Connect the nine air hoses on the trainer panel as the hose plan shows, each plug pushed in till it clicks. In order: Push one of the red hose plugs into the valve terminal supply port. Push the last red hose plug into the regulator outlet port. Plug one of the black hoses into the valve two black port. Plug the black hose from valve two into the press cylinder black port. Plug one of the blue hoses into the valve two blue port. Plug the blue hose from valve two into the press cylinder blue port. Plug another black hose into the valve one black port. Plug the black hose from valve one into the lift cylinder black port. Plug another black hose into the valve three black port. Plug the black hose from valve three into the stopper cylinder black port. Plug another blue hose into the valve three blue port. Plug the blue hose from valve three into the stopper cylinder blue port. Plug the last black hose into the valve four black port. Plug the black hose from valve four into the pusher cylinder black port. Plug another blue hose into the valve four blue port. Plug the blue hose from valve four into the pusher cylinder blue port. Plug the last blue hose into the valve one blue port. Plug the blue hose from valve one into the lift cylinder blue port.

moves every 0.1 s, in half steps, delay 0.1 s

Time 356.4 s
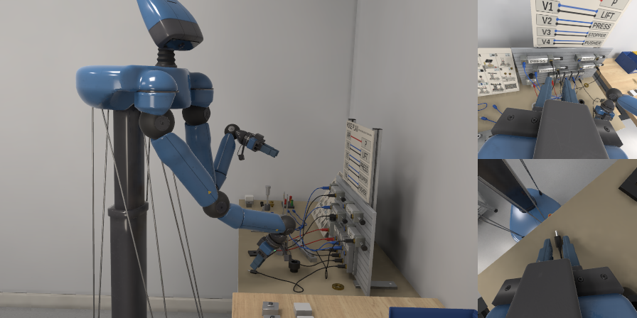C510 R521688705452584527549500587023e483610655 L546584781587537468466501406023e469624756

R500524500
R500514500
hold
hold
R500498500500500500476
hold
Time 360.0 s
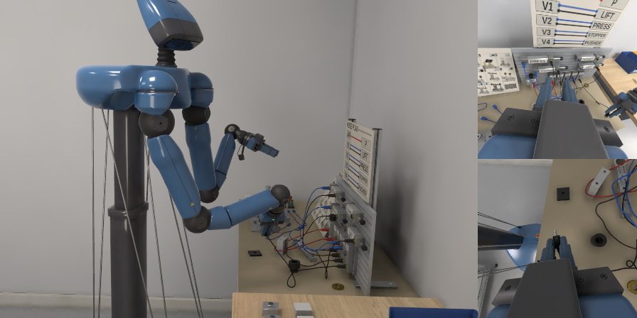C510 R531649704486581556597500524013e467621643 L546584781587537468466501406023e469624756

R520462495502534499500
R522462494502534499500
R525464492502536499500
R529468490502536499500
R534470488500536500500
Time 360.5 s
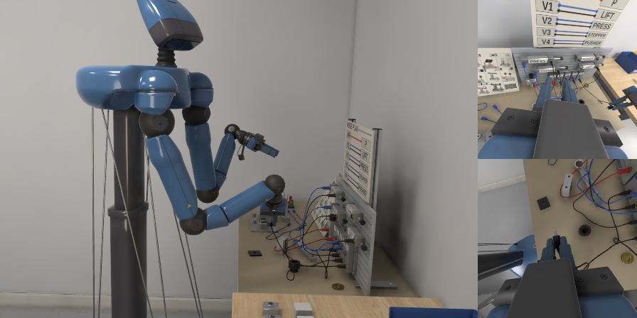C510 R537640702504581559600500493013e465622642 L546584781587537468466501406023e469624756

R536470487500536500500
R538468486502536499500
R538468486502536499500
R537470484500536500500
R537470484500536500500
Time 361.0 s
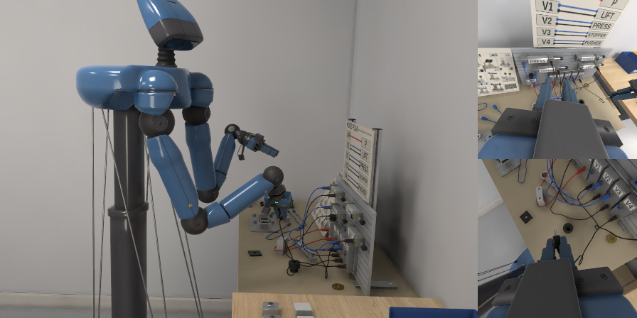C510 R548631698526580554590500456013e466621642 L546584781587537468466501406023e469624756

R537468484501536497500
R537470484501536497500
R537470484500536500500
R536468482500536500500
R536468482500536500500
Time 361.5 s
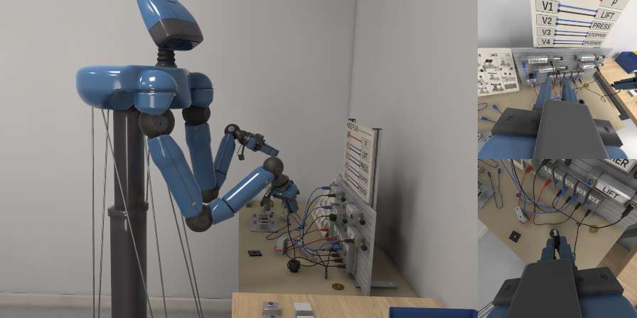C510 R559622693543580542570500428013e470619644 L546584781587537468466501406023e469624756

R536470482500536500500
R533470481499536498500
R533470481501534497500
R533468481502536499500
R535468481500536500500
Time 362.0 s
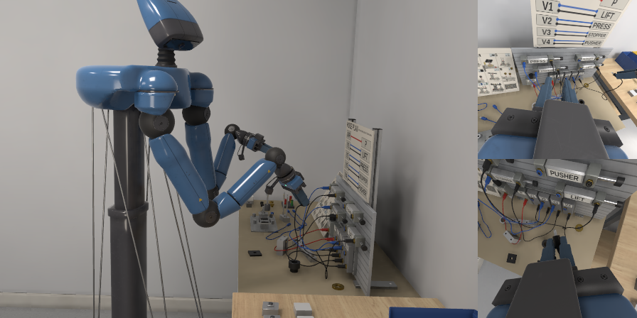C510 R567615689555579528544500410013e475616647 L546584781587537468466501406023e469624756

R533470481499536498500
R536470482499536498500
R540470482498536501500
R549474483499534503500
R571488485501526506500
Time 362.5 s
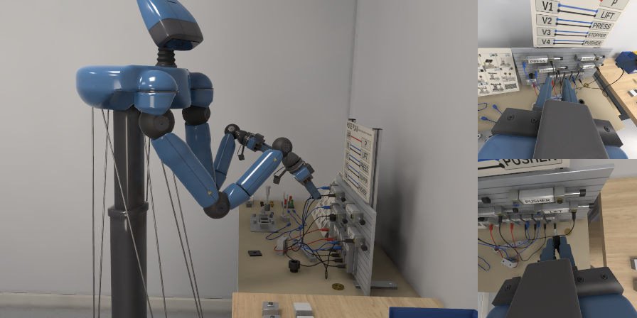C510 R580606684560580505508500400013e486608654 L546584781587537469466501406023e469624756

R588504488500516509500
R577510493500508509500
R555510498499502507500
R525506501
R504500500
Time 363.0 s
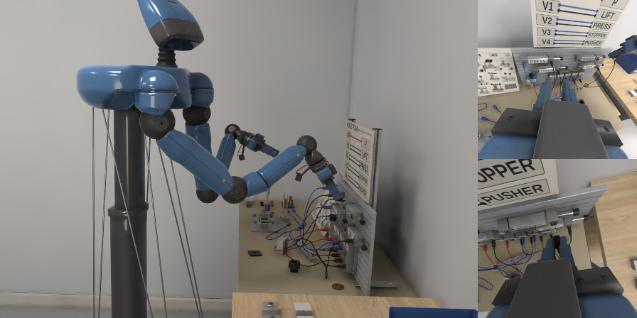C510 R597608682555584499500500400013e499596656 L546584781587537469466501406023e469624756

R496498500
hold
hold
hold
hold
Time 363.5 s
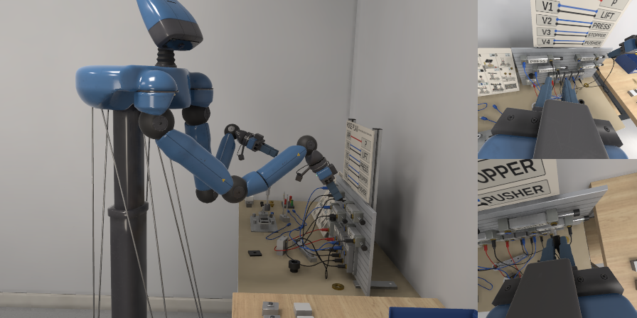C510 R597608682555583500500500400013e499596656 L545584781587537468466501406023e469624756

hold
hold
R503518501
R506540504
R510556506
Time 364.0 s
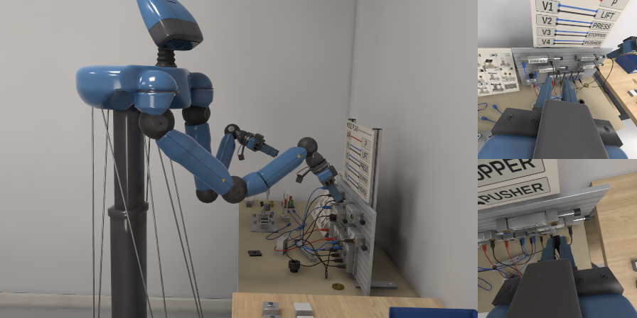C510 R597611682555584500500500400013e498596656 L545584781587537468466501406023e469624756

R512562507
R518554505503500501500
R521538503
R521518501500500500500
R518506500
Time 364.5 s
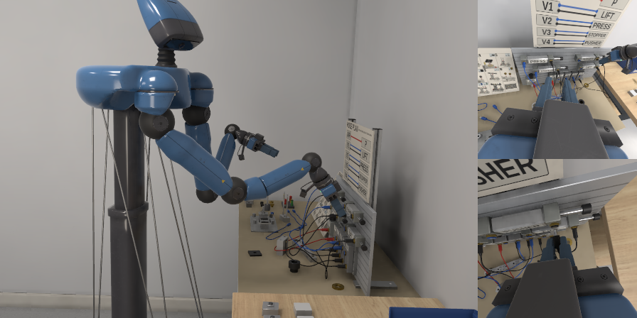C510 R602625684554584500500500400013e498597655 L546584781587537469466501406023e469624756

R515498499
R515498499
hold
hold
hold
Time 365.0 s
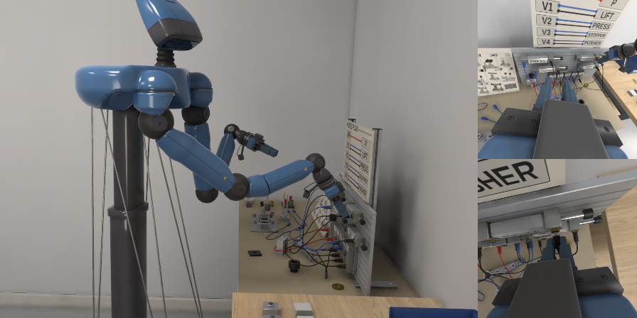C510 R604625684554584500500500400013e501594656 L545584781587537468466501406023e469624756

hold
R513498500
R518498500
R522498500
R527498500
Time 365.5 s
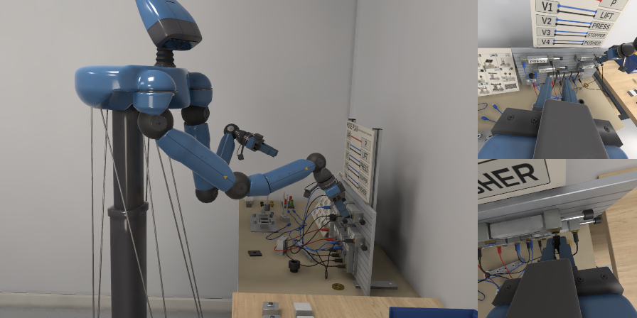C510 R605625684553585500500500400013e502593656 L545584781587537468466501406023e469624756

R530498498
R528498498
R528496498
hold
hold
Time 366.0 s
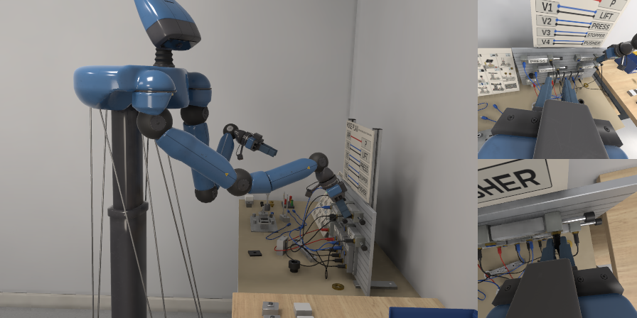C510 R606625684552586500500500400013e504590656 L544583781587537468466501406023e469624756

R519496497
R511498499
R504498498
R497498499
R497498499
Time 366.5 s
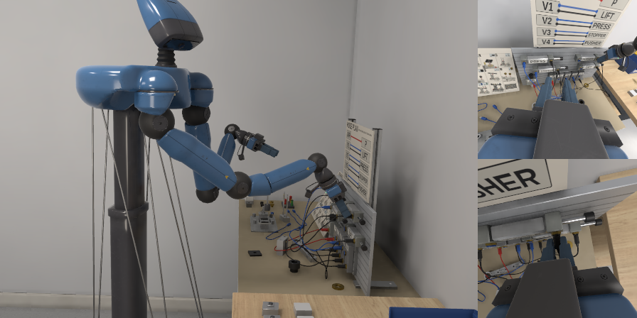C510 R606625684554584500500500400013e502593656 L546584782587537468466501406023e469624756

hold
hold
hold
R499498498
R502498499500500500510
R502498499500500500505
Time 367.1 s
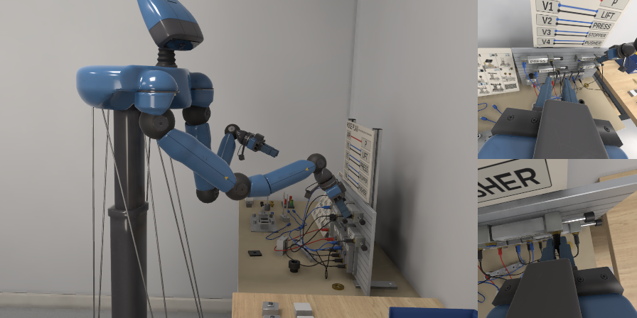C510 R606625684554584500500500400013e501593656 L546584781587537468466501406023e469624756

hold
hold
hold
hold
hold
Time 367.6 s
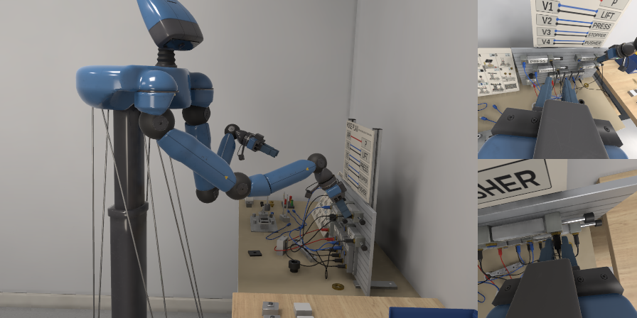C510 R606625684554584500500500400018e501593656 L546584781587537468466501406023e469624756

hold
R496480500 L508516516502494504500
R488458499 L521534534502486508500
R471436501 L533552553503478512500
R453426499 L540566567505472515500
R441422489499500498500 L542572573504470518500
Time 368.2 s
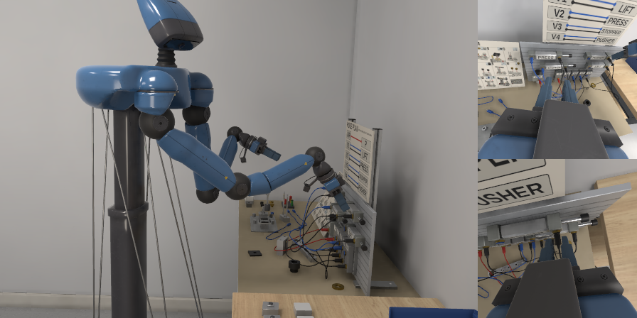C510 R603616684555584500500500400018e501594656 L550591788588543477475500403023e469624755

R437428475499498494500 L542572573503470519500
R438452450500492491500 L542570573502470517500
R443476423501490488500 L542572573502468517500
R444488409500488487500 L541572571501468520500
R444488407500488487500 L541570571500468518500
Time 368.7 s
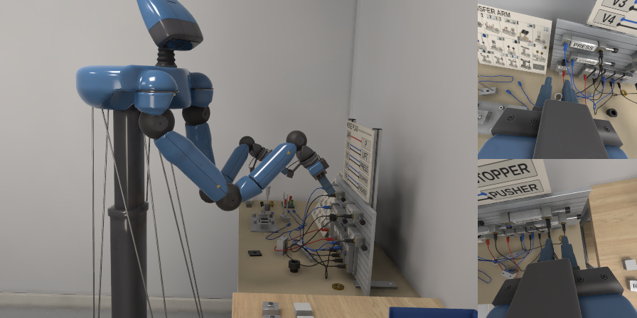C510 R585600671561579504506501400018e490607647 L563614811581559504506500400023e475623757

R444488409501490488500 L540570572497468517500
R444488409501492488500 L541572574497470517500
R445490411500494491500 L541572574497470517500
R446492408500496491500 L540572572495468518500
R447492406500496491500 L539570570494468519500
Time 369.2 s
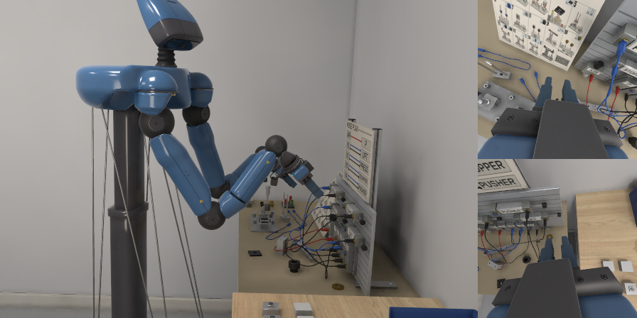C510 R570597646569571510515500401018e477617633 L574634831566572523533500406023e485618764

R446492404503498492500 L541568569493470517500
R447492406503498492500 L540568567492470515500
R447492406500498491500 L536566565494470514500
R447492406500498491500 L530552552495476512500
R446492408502500490500 L520534537495482507500
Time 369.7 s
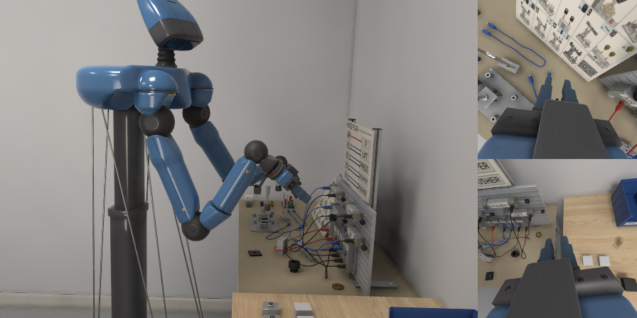C510 R555595620575565513517500402018e465622622 L585653849546582533558500418023e500606776

R441490411502502490500 L510516520497490504500
R437488413500504491500
R430488416502506490500
R427486420502510490500
R426486422501512488500
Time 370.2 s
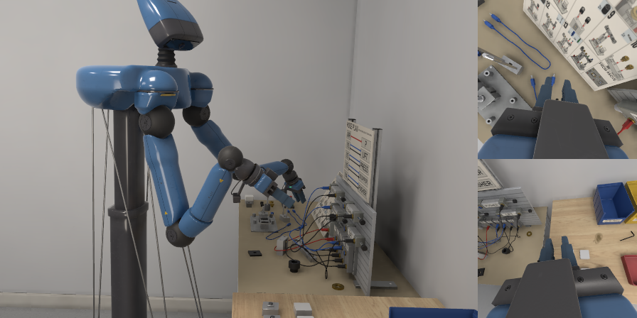C510 R540592598581558513515500401018e455624616 L587656853542584534562500422023e503603778

R425486425501512488500
R427486424501512488500
R426484422501512488500
R426486421499512489500
R426486421499512489500
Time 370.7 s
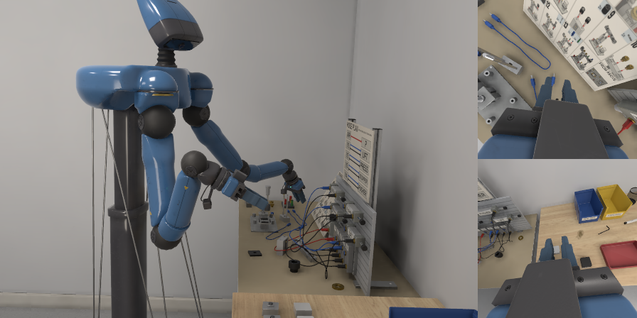C510 R519588576588548504504501400018e445625614 L587656853542584534562500422023e503603778

R426486422501510488500
R430486425499510489500
R443488439500510491500
R458492456499508494500
R480496477
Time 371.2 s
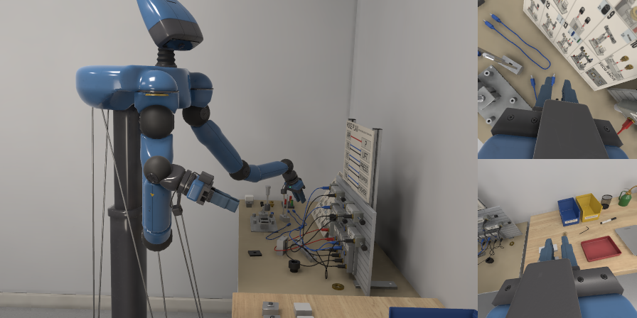C510 R500584556592539495495500400018e439624608 L587656853542584534562500422023e503603778

hold
hold
hold
hold
hold
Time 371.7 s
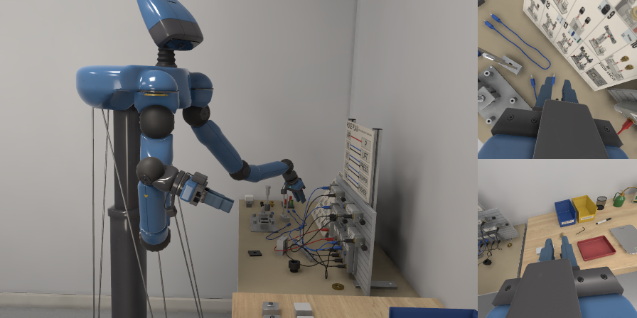C510 R498584553592538494493500400018e438624607 L587656853542584534562500422023e503603778

hold
L498498501
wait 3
R499504498 L499504498
R499514498e500516500 L499514498e500516500
R498530501e499532498 L500530500e500532500
R500542500e499542503 L500542500e500540500
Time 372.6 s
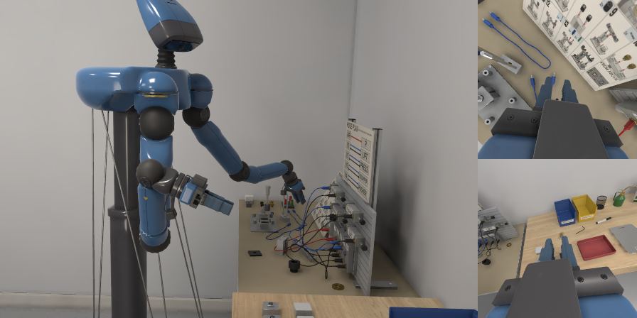C510 R497587553592538494493500400018e438627607 L586660852542584534562500422023e503606778

R500548500e500542509 L501548502e501540502
R501548502e499542507 L500548500e501540502
R500544500e499542503 L500542500e500540500
R500538500e501540497 L500538500e500540500
R499538498e499540498 L500538500e500540500
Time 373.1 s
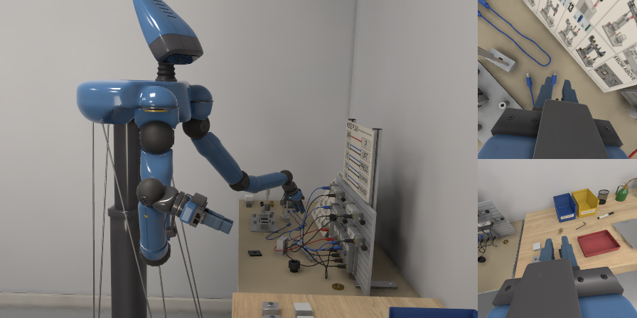C510 R498599553592538494493500400018e438637609 L586671853542584534562500422023e503615778

R499538498e500540500 L500538500e500540500
R500538500e499540498 L500538500e500540500
R500530500e500538491 L500530500e499542498
R500514500e501526488 L498514501e499530498
hold
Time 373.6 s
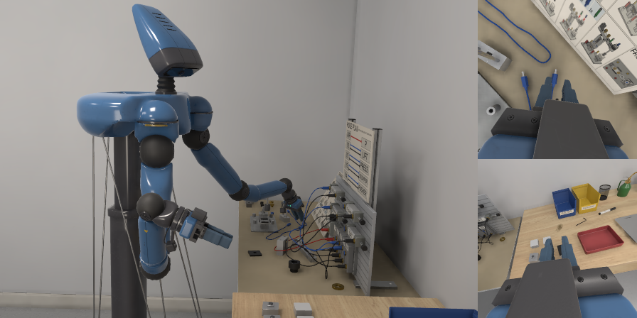C510 R498609553592538493493500400018e438648608 L587681853542584534562500422023e503626778

R498500501 L500498500
hold
hold
L504518509
L510534515
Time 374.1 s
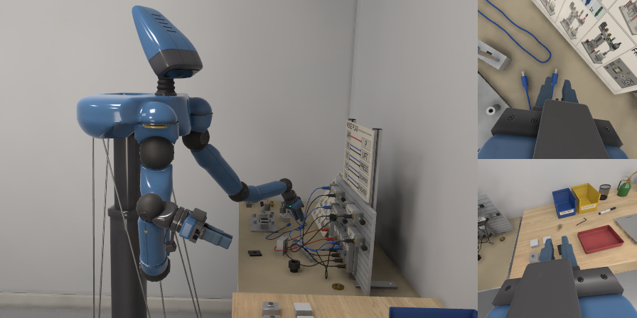C510 R497609553592538494493500400018e438649607 L587682853542584534562500422023e504627779

L509538513499502498500
L504536509
L499532503
L498524501
hold
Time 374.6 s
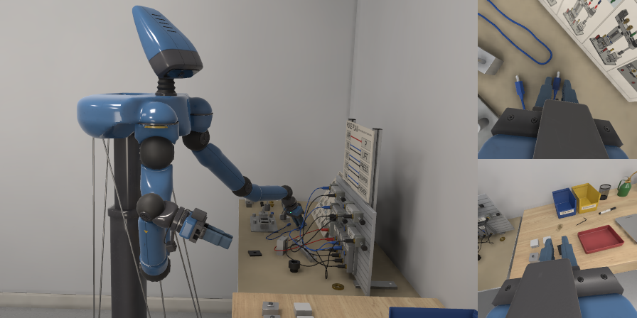C510 R498609553592538494493500400018e438649607 L588692855543584533562499421023e507622783

L500502500
hold
L500500500500500500476
hold
hold
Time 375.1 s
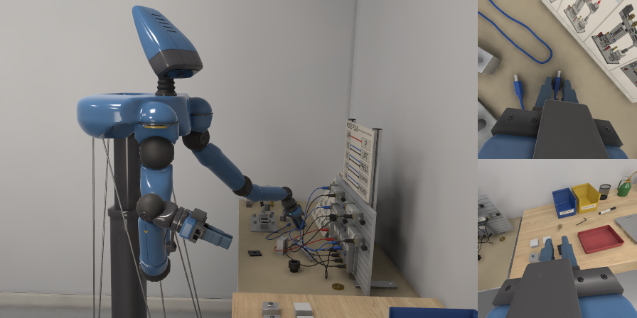C510 R498609553592538494493500400018e438649607 L588692855543584533562500421021e507622783

hold
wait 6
L502500499
hold
hold
hold
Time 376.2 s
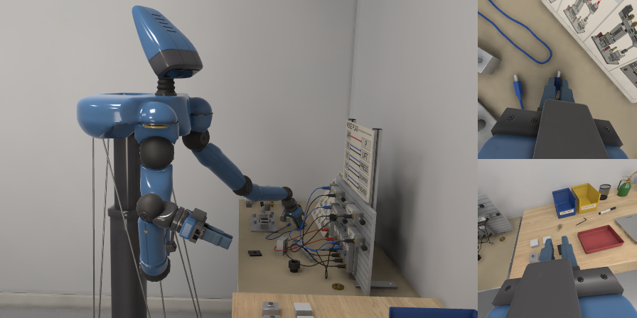C510 R498609553592538494493500400018e438649607 L588692855543584533562500421013e507621783

L500478500
L500450500
L498424501
L498406501
L499394498502502499500
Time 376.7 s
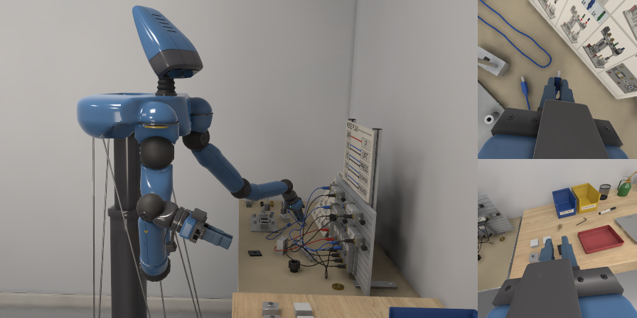C510 R498609553592538493493500400018e438649607 L588680856543584533562500421013e505624781

L496394497504502498500
L493396495505506496500
L492396493505510493500
L488394490506512490500
L486394489507512488500
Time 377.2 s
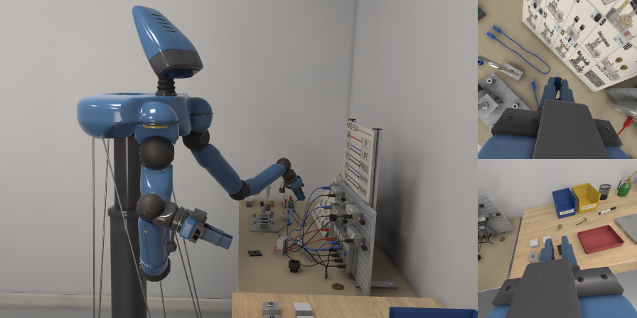C510 R498609553592538493493500400018e438649607 L587650854549580535557500418013e503626780

L485394487506512486500
L484394486507514488500
L485394487507514488500
L485394487506514486500
L485394487506514486500
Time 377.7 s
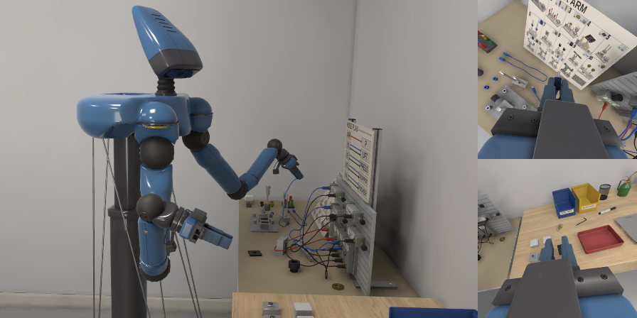C510 R498609553592538494493500400018e438649607 L582618850564570533546500411013e501626783

L485394487506514486500
L486394485506514486500
L484392486506514486500
L484394486505514487500
L484394486504514485500
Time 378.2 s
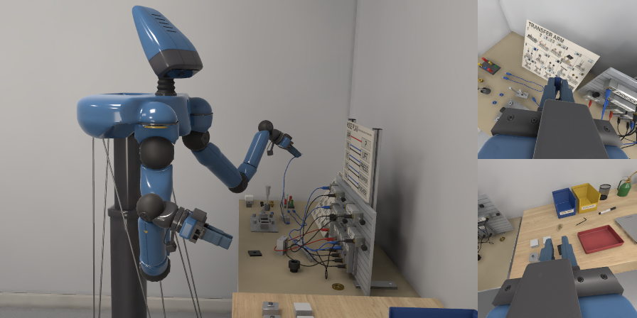C510 R498609553592538494493500400018e438649607 L577589846576558528534500406013e502618791

L484394486504514485500
L487394486504514485500
L489392487504514485500
L492394488502514486500
L493394490502516486500
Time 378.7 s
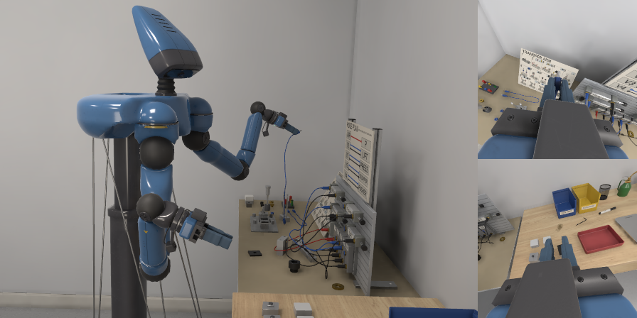C510 R498609553592538494493500400018e438649607 L574559842587546519521500402013e503604802

L492392488503518488500
L490394489502520490500
L492398488500522491500
L493418490499518494500
L494444492500512496500
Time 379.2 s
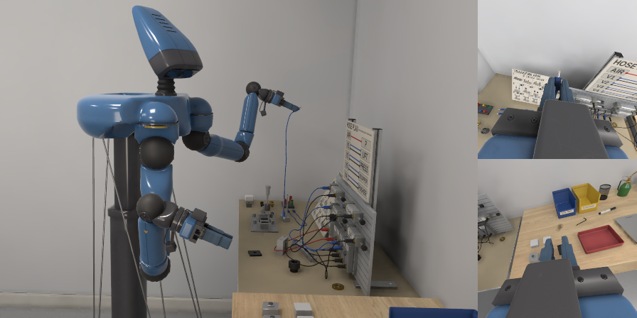C510 R498609553592537494493500400018e438649607 L572532839592538502503500400013e502584812

L496472495501506497500
L499490498
hold
L500500500
hold
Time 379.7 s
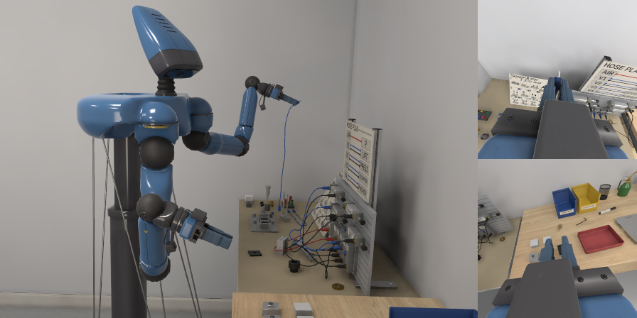C510 R498609553592538494493500400018e438649607 L571528838593537500500500400013e502581813

hold
hold
L499500498
hold
hold
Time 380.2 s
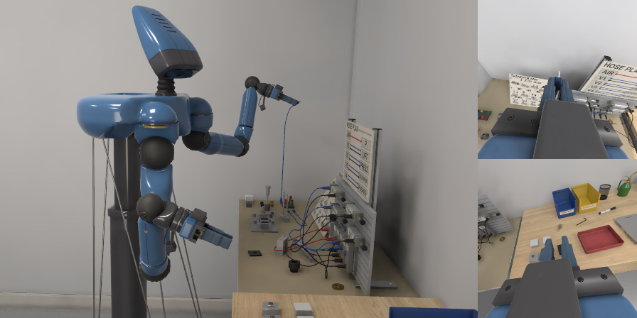C510 R498609553592538494493500400018e438649607 L571528838593537500500500400013e502581813

hold
hold
hold
B500496500
B500487500
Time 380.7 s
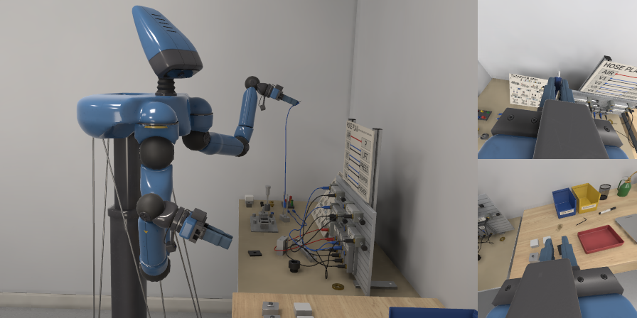C510 R498608553592538493493500400018e438649606 L571529838593537500500500400013e502581812

B500478500
R497504490502500499500 B501469500
B502461500
B502454500
B502449500
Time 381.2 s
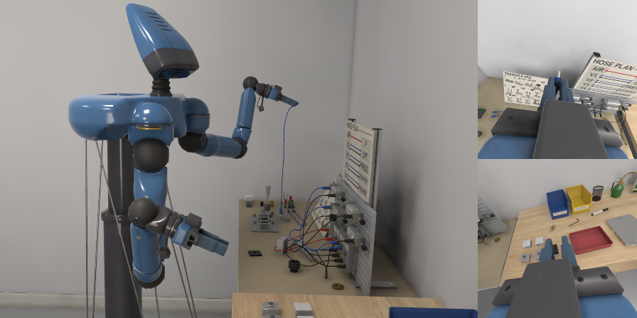C510 R495608538593537494493500400018e435649594 L568529822593537500500500400013e500581799

B502444500
B502441500
B502439500
B502439500
B502439500
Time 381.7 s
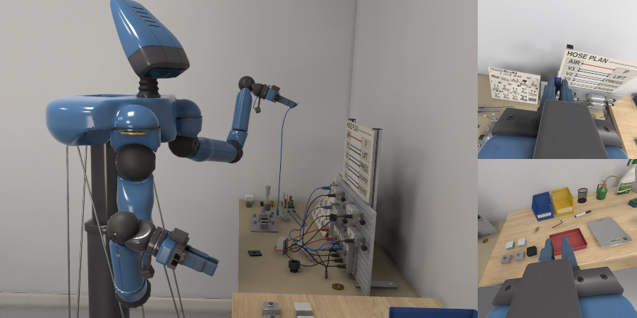C510 R489609506593537494493500400018e430649563 L563528791593537500500500400013e494581769

B503441500
B503446501
B502451500
B501456500
B501463500
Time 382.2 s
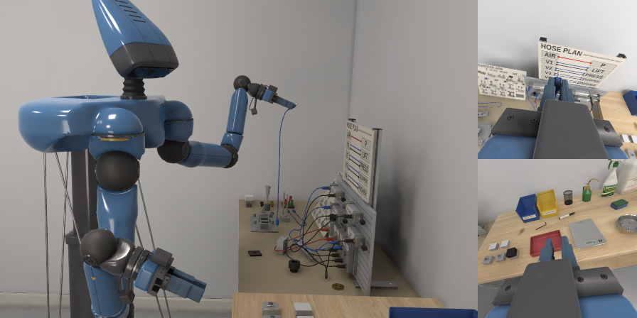C510 R484609475593537494493500400018e425649532 L558528760593537500500500400013e489581738

B501471500
B501480500
B501489500
hold
hold
